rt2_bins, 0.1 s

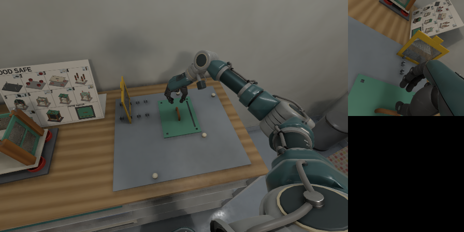R 592 -243 171, 0 0 -100, 45 89 0, 26, tips 15 27 125, 23 67 125, 6 67 125, -10 41 66, -22 39 59. Base. Head -23 52. Camera 124 -34 712, 57 -24 -79, -39 -92 0

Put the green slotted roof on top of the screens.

0 133 124 119 128 129 139 187 128 128 128 128 128 128 128 128 128 128 128 128 128 128 128 128 128 128 128 128
